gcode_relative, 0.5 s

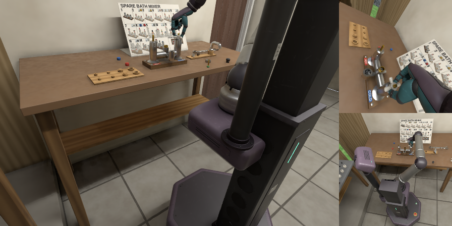R 546 -72 980, 0 0 -100, 70 71 0, 8, tips 16 29 125, 15 61 126, 7 45 63, -10 43 56, -22 42 51. Base. Camera -276 549 1151, 69 -50 -53, -56 -83 5

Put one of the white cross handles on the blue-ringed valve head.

G91 G1 X-0.3 Y-0.1 Z-3.5 A0.0 B0.0 C0.0 S0.0
M100 (thumb) -0.2 5.6 -2.9
M100 (index) 1.4 -5.8 -2.9
